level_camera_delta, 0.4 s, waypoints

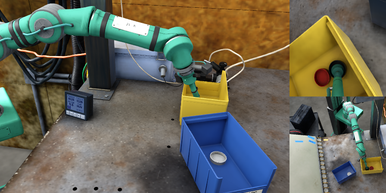R 223 556 804, 41 91 11, -52 32 -79, 40. Camera 1473, 1 51 86, 100 -1 0

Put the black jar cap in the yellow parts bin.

R466352500502501480500
